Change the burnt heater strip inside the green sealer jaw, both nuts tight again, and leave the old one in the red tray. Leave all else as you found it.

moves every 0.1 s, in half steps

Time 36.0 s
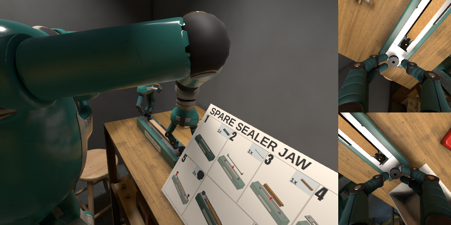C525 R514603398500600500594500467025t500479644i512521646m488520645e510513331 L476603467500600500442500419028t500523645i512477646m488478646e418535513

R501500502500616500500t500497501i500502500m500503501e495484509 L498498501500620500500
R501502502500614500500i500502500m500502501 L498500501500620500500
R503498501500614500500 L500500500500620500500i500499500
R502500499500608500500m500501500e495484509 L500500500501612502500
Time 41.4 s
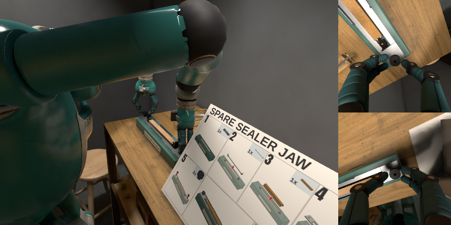C525 R515604398500600500517500402024t500479645i512520647m488520647e509509333 L476603467500600500401500516026t500522645i512479646m488479646e418534513

Rt500505500i500495500m500494500 L500508500t500480491i500515494m500515494
Rt500499500i500501500m500495500 L502504499t500469482i500523489m500523489
Rt500508497i500494498m500495498 Lt500468481i500524489m500523489
R500502500500492500500t500522490i500482493m500485494 L504500498500492500500t500467481i500525488m500523489
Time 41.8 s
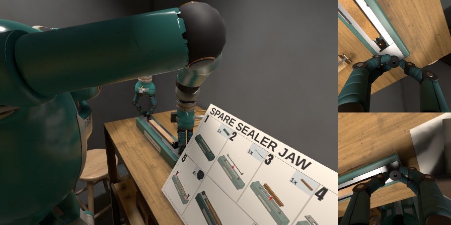C525 R515605398500600500518500402018t500482646i512517647m488516647e509510334 L476605467500600500401500516014t500517643i512484645m488487644e418534513

R500502500500452500500t500534481i500472487m500476488e502500499 L504498498500450500500m500521490
R499500498500408500500t500529484i500476489m500479490 L505498496500404500500t500468482i500526488m500520491
R499500498500388500500t500525487i500478491m500481492 L505498496501384497500
R501500497500386500500t500526486i500477490m500480491e502512490 L506498495501380497500
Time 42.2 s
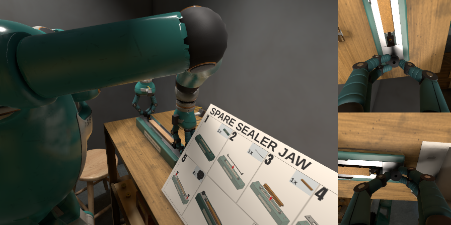C525 R514605399500600499568499426013t500485645i512516646m488515646e510512333 L475605467500600500409500459013t500517643i512484645m488488644e418535513

R501500497500386500500t500529483i500474488m500478489 L507498496499378498500
R501500497500386500500t500532481i500472486m500475488 L507498496499378498500
R501500497501384502500t500533479i500471485m500474487e503510492 L508498498500378500500
R501500497501384502500 L508498498500378500500
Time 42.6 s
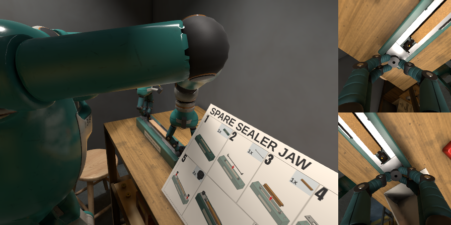C525 R514605398500600500600500503013t500485644i512515646m488515646e510514331 L475605467499600500475500403013t500516643i512484645m488488644e418537513

R501500497500386500500t500532480 L509498500502378499500
R502500499498386501500t500533480e502510495 L510498502501378497500e504500498
R502500499498384501500 L510498502501378497500
R502498499500392500500 L508498503499388498500
